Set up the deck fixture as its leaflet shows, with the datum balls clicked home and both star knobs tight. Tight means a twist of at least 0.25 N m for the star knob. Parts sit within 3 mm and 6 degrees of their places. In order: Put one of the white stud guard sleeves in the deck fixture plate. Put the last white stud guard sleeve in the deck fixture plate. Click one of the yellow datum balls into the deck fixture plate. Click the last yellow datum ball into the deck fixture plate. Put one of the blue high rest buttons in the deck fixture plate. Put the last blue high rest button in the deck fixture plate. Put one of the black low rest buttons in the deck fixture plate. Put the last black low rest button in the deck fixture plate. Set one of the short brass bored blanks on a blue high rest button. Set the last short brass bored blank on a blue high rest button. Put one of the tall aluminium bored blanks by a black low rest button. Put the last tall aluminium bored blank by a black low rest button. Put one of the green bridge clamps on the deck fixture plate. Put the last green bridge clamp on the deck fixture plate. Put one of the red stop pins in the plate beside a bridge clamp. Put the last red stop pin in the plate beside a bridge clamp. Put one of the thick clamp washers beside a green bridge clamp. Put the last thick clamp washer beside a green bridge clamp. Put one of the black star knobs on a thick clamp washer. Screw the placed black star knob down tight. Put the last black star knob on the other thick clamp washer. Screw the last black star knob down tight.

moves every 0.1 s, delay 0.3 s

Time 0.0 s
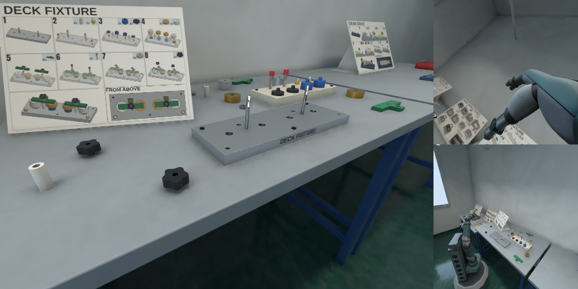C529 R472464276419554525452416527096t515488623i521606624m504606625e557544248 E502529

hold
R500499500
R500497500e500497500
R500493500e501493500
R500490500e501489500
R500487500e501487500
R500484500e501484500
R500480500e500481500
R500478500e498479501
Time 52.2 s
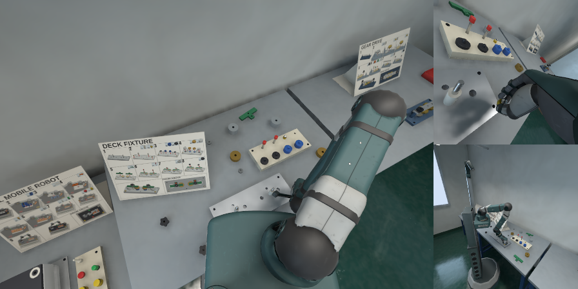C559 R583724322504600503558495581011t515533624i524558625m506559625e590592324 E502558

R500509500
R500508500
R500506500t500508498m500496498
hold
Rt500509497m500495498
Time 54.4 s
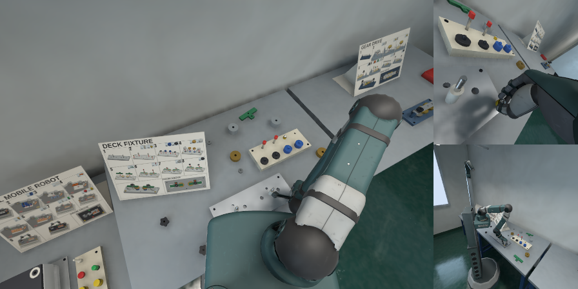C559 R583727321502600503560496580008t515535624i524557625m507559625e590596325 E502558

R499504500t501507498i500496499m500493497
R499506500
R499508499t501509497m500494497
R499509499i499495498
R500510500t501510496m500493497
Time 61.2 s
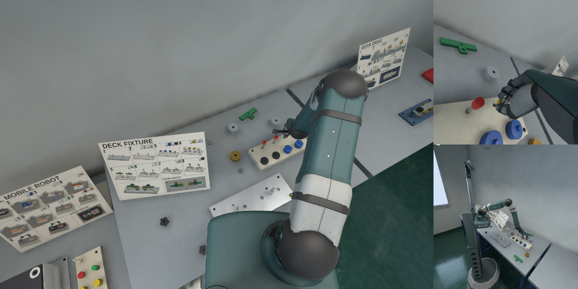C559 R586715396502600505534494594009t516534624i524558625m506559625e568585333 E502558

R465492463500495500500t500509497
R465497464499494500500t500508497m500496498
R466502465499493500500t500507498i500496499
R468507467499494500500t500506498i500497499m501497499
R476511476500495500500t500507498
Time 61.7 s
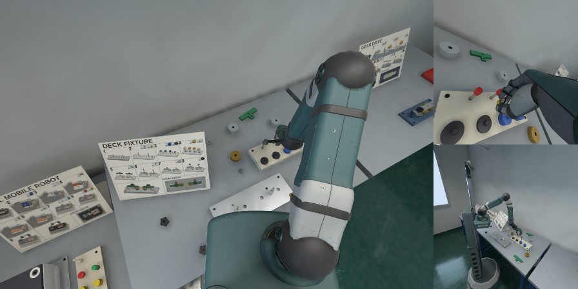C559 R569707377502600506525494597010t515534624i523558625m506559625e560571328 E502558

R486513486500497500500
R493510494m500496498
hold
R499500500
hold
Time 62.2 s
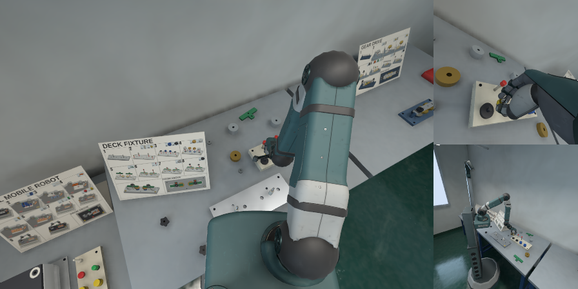C559 R557712365502600505516494598011t515533624i524558625m507559625e555572330 E502558

B500500501
B500500509
B500500525
R499500500 B500500542
B500500556
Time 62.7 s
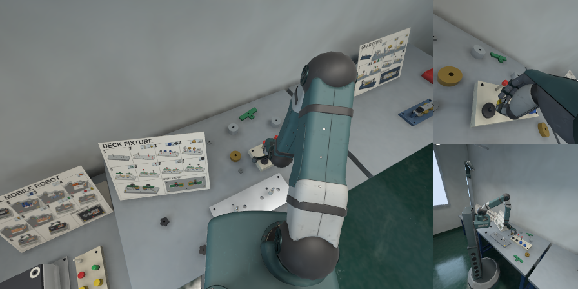C559 R556712364502600505516494598011t515533624i524558625m507559625e554573331 E502558

R499500500 B500500564
B500500567
B500500564
B500500557
B500500544
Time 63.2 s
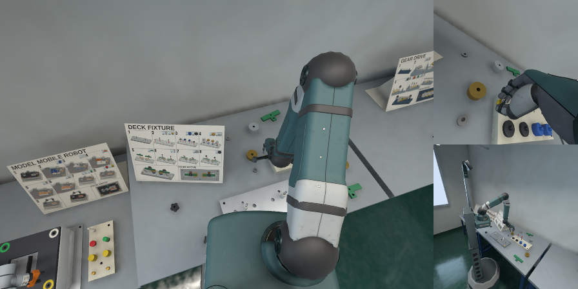C559 R556712365502600505516494599011t515533624i524558625m507559625e556573330 E502558

B500500528
R501499500 B499500511
B491500501
B476500498
R500499498500500500500 B460500498
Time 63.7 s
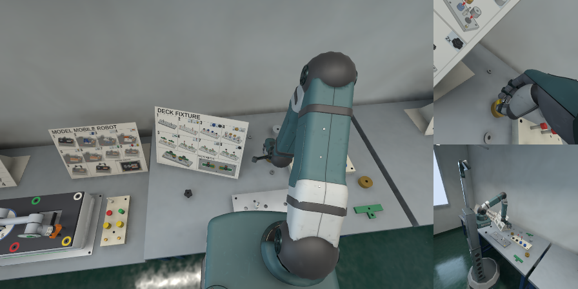C559 R556712365502600505516494599011t515533624i524558625m507559625e555573331 E502558

R500498496 B450500498
B445500499
B446500499
B453500499
B464500499
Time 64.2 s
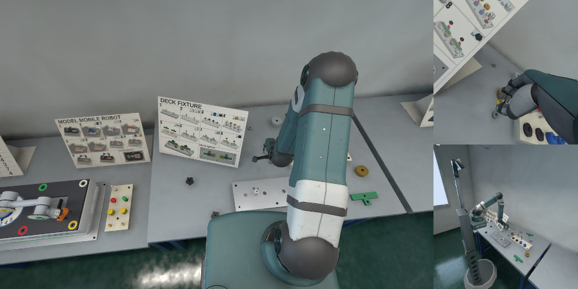C559 R557712365502600505516495598011t515533624i524558625m507559625e554573334 E502558

B480500500
hold
hold
hold
hold
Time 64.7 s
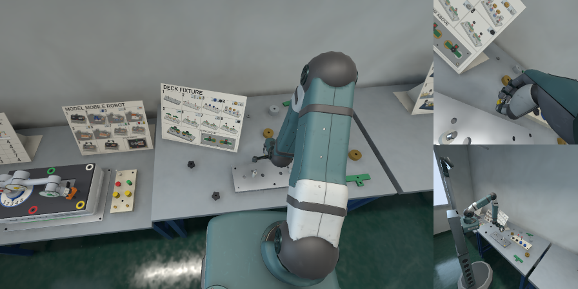C558 R557712365502600505516494598011t515533624i524558625m507559625e554573332 E502558

hold
hold
hold
R497491496500499500500
R492483491500498500500
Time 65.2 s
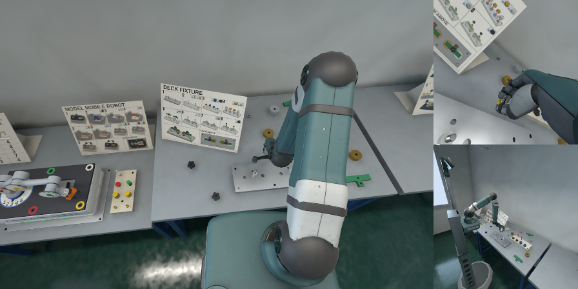C559 R557712365502600505516495598011t515533624i524558625m507559625e554573331 E502558

R482481480500496500500
R473485471500494500500
R468491466500492500500
R466498466500491500500
R466504473499490500500
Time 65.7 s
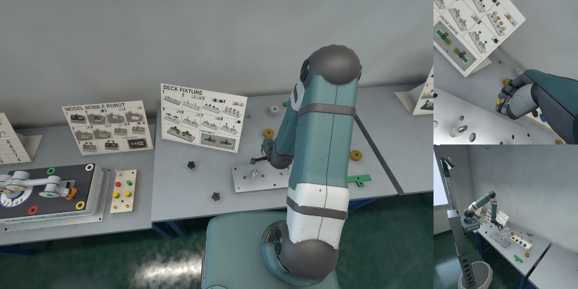C559 R551706359502600505512495599011t515533624i524558625m507559625e551567328 E502558

R466510480499489500500
R466518479500489500500
R467525474500489501500
R475529470500491501500
R485529470500493500500
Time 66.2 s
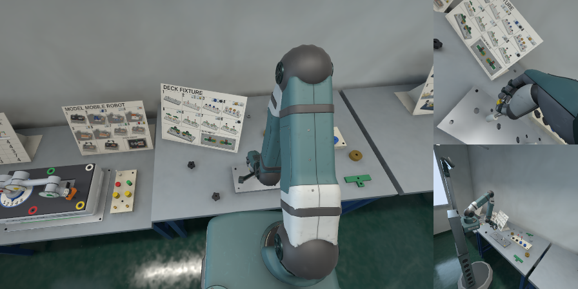C559 R534707344501600505494495600011t515533624i524558625m507559625e539568329 E502558

R493526479t501507498i499496499
R497521490
R498512497500499501500
hold
R499500500500500500500
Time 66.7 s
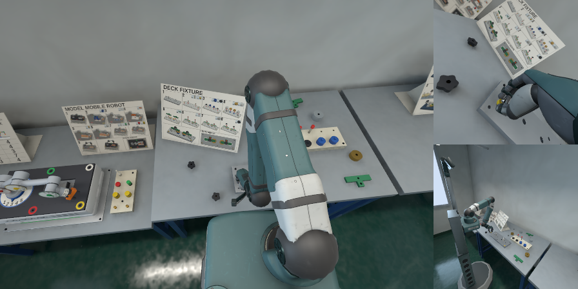C559 R525722331501600505481495598011t515533624i524558625m507559625e527589338 E502558

hold
hold
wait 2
R499503500500501501500
R498507500
R499509500500501501500
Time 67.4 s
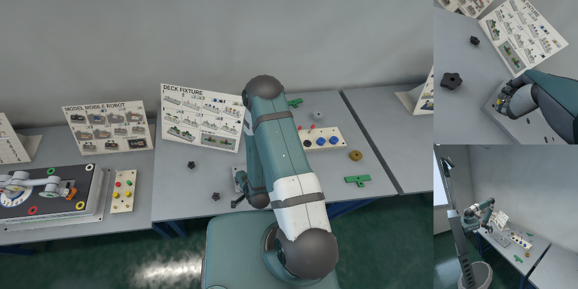C559 R524724331500600505481495598011t516533624i524558625m507559625e526593339 E502558

R500509500
R500509500
R500508500
R500505500
R500503500
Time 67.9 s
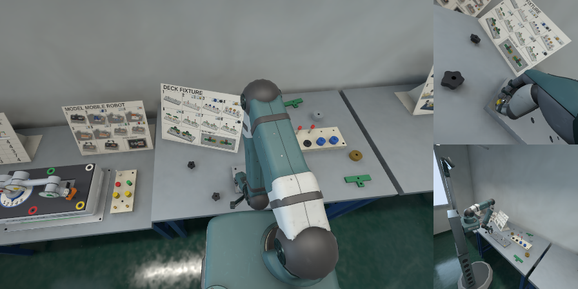C559 R524728331499600505482494598011t516533624i524558625m507559625e526597340 E502558

Rt501508498
hold
Rt501509498
hold
Rt500506498i499497499m500497499
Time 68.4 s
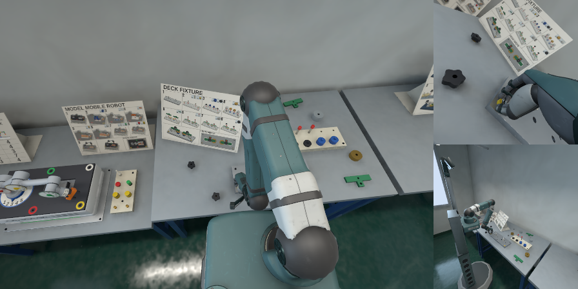C559 R523729331499600506482494598010t516533624i524558625m507559625e526599341 E502558

R500501500t500502500i500499500m500499500
R500499500t500499500i500501500m500501500
R501496499499500500500t500501500i501500500m500500499
R501494499t500501500i500499500m500499500
R500495499499500500500m500499500
Ri499499500
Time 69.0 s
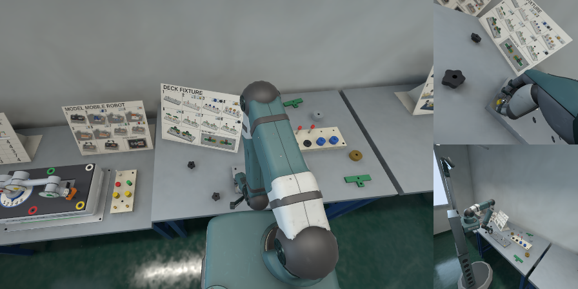C559 R523728331499600505482495598013t516532624i524559625m507560625e526599340 E502558

Rt500501500i500502500m500501500
Rt499504500i500499500
Rt500504499i500497499m499499500
Rt500510497i499494498m499495498
Rt501512496i499493498m499493498
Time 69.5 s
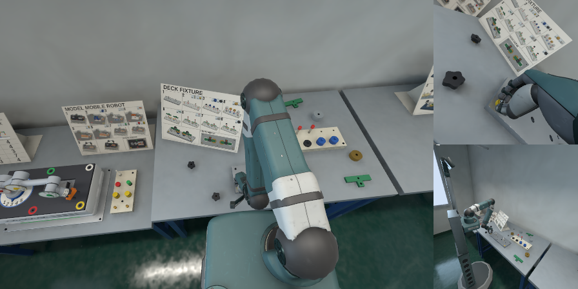C559 R523727330499600504482496598011t516533624i524559625m507559625e526596340 E502558

Rt501509497i499495499m500495498
R500501500t501509497m500494498
R500504499i499496498
R500506499
R500507499i499495498m500493497
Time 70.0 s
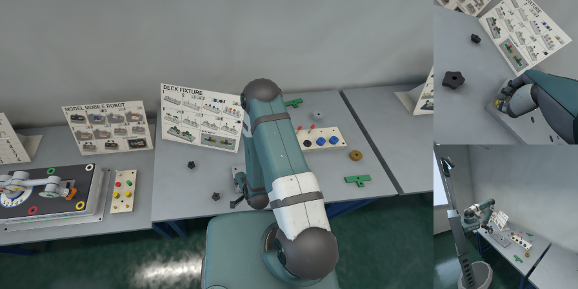C559 R523727331499600504482496598006t515537624i524556625m506559625e526596340 E502558

R500508499
R500509499
Rt501509497
R500506500t501507498i499497499m500495498
Rt500503499i500499499m500498499
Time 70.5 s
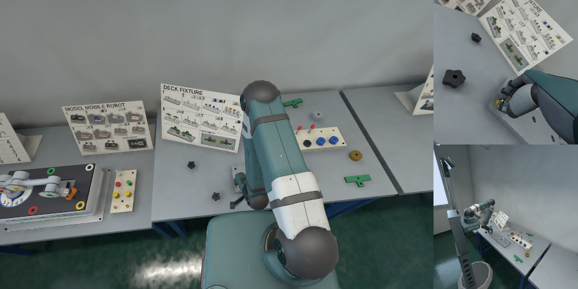C559 R523729331499600505482495598005t515537623i524555625m506559625e526598341 E502558

Rt500499500i500501500m500501500
Rt500497500i500504500m500504500
Rt500495500i500506500m500506500
Rt500490501i501511501m500508501
Rt500490501i500513502m500506501
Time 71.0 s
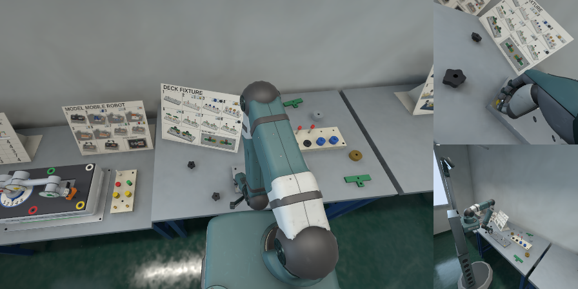C559 R523729331499600505482495598006t515536623i524556624m506559624e526599341 E502558

Rt500494501m500503501
R501499499t500499501i499503501
R500494500i500499500
R500488500
R500482500m500499500
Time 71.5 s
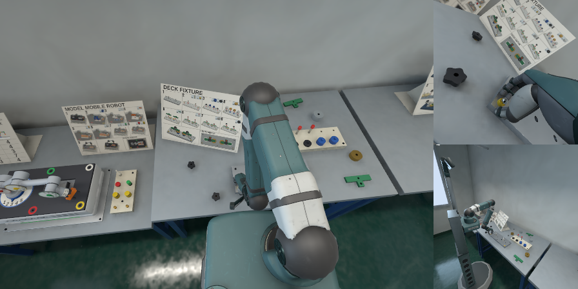C559 R523730331499600504482496598028t515526624i524569626m506567625e525600341 E502558

R500481500i500499500
R500487500
hold
hold
hold
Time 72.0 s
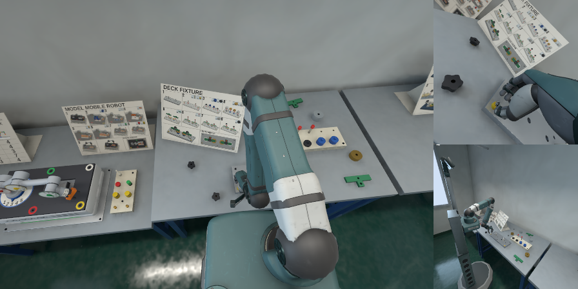C559 R523722331499600504482496598025t515527625i524567626m506567626e526592339 E502558

hold
R501492505t500489500i500511500m500511500
R504482512500502500500t500487500i500513500m500514500
R513475522500506500500
R523473529500510500500
R535475528499513500500
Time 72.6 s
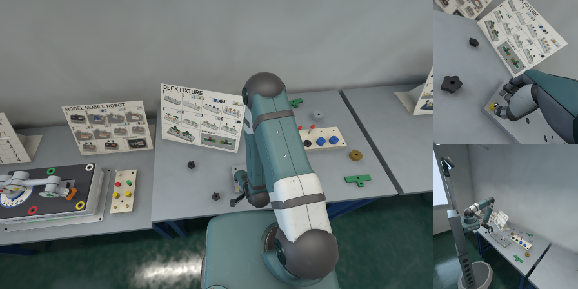C559 R524721331499600504482496598029t515525625i524569626m506569626e526589338 E502558

R544478523499515500500
R550481515500516500500t500499500
R552485510500516499500
R552488514500515499500
R550491520500514499500
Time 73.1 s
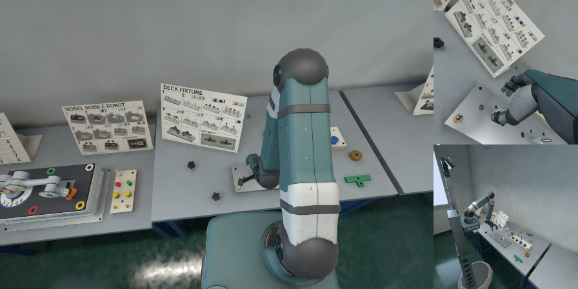C559 R538708344499600503502497600051t515514625i524580626m506580626e541570330 E502558

R550493524499512500500
R551495526499511500500
R552496527500511499500
R552498527500510499500
R551499526500509500500
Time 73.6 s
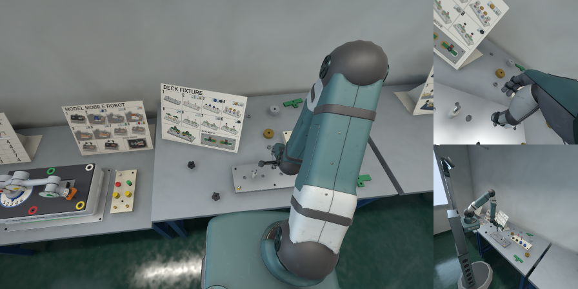C559 R564702353500600503528498596052t515514625i524580626m506581626e559562322 E502558

R550500526500508500500
R550501527500507499500
R551503527500507499500
R551505526500507500500
R549507526500506500500
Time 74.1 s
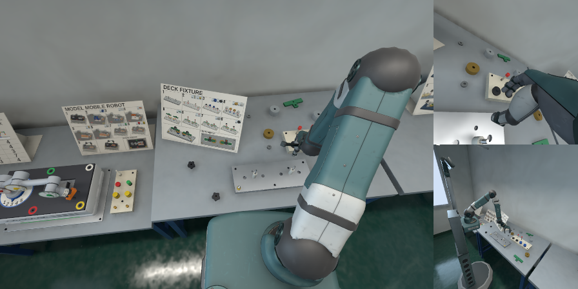C559 R590701367500600502545498589052t515514625i524580626m506581626e571564319 E502558

R549510526500505499500
R548513526500505499500
R546518524500505500500
R541522521500504500500
R528523515501502499500
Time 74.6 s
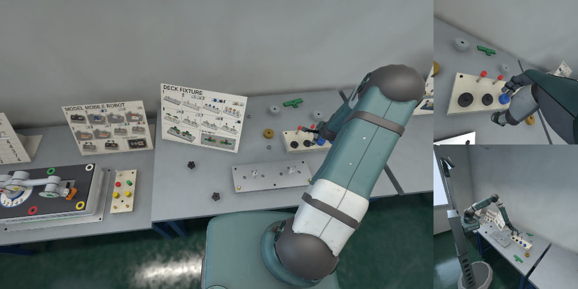C559 R617704382500600501555499584052t515514625i524580626m506581626e582574321 E502558

R515520508501501499500
R506512503
hold
hold
hold
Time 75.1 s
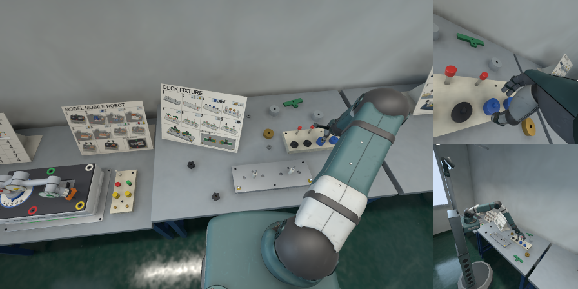C559 R635715391500600500560500580052t515514625i524580626m506581626e589591324 E502558

hold
R499507500
R499514500
R499519501
R499520501t500505500i500495500m500494500
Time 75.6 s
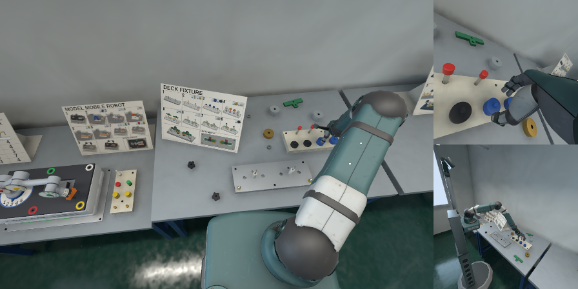C559 R635716391500600501560499580052t515514625i524580626m506581626e590592324 E502558

R500516500
R500511499t500505500i500495500
R500506500t500505500i500494500m500494500
Rt500505500i500494500m500494500
Rt500505500i500494500m500494500
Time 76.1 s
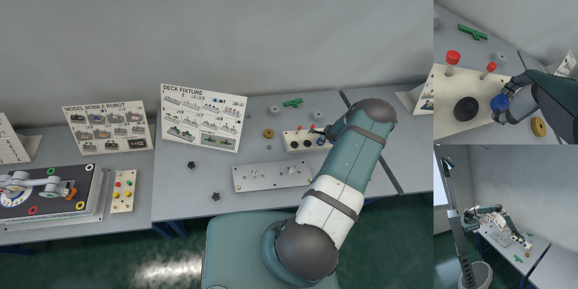C559 R635725391500600501560499580044t515517625i524576626m506575626e591600325 E502558

Rt500502500i500499500m500500499
Rt501511498i499495499m500495498
Rt502522494i499490497m500490496
Rt502529491i498485496m499485495
hold
R500499500t502529491i498484496m499485495
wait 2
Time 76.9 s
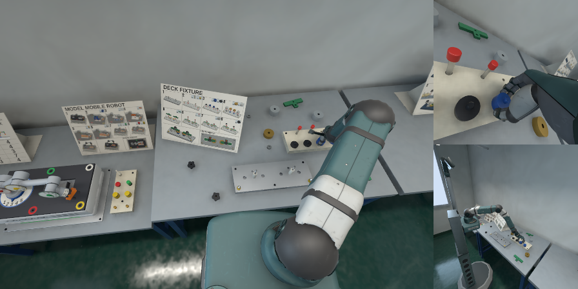C559 R635726391500600501560499580032t515523624i524570625m506570625e591601326 E502558

R501498499t502522494i498488497m500489497
Rt502521494i498489497
hold
hold
R500490500
R499480499
